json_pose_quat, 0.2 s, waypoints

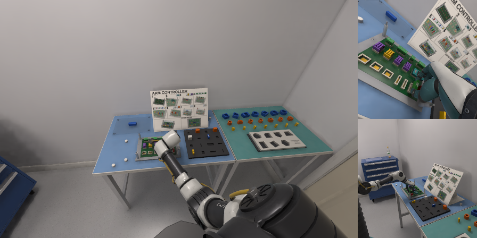R 544 -330 54, 0 0 -100, 87 -50 0, 12, tips 15 28 124, 15 65 125, 6 45 63, -10 42 56, -22 42 51. Base. Head -36 40. Camera 68 -53 761, 61 -45 -65, -59 -81 1
{"arm": {"position": [0.544, -0.330, 0.054], "rotation": [0.000, 0.865, 0.501, 0.000], "gripper": 0.012, "thumb": [0.015, 0.028, 0.124], "index": [0.015, 0.065, 0.125], "middle": [0.006, 0.045, 0.063], "ring": [-0.010, 0.042, 0.056], "little": [-0.022, 0.042, 0.051]}, "base": [0.000, 0.000, 0.000], "head": [-0.627, 0.697]}

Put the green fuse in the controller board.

{"arm": {"position": [0.543, -0.329, 0.050], "rotation": [-0.002, 0.865, 0.501, -0.001], "gripper": 0.000, "thumb": [0.018, 0.054, 0.115], "index": [0.019, 0.041, 0.116], "ring": [-0.010, 0.043, 0.056], "little": [-0.021, 0.040, 0.053]}}
